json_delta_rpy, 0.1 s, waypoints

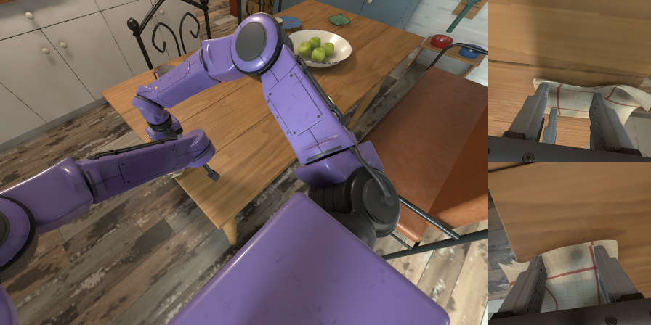R 578 -161 774, 0 0 -100, 0 -100 0, 57. L 498 -173 784, 54 -5 -84, 10 100 0, 49. Camera 100 -48 1335, 39 -38 -84, -69 -72 0

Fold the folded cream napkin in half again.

{"right": {"position": {"x": -0.1, "y": 0.2, "z": -3.8}, "rotation": {"roll": 0.2, "pitch": 0.2, "yaw": -0.9}}, "left": {"position": {"x": -11.4, "y": -1.6, "z": -7.5}, "rotation": {"roll": 0.0, "pitch": -0.1, "yaw": -0.5}}}
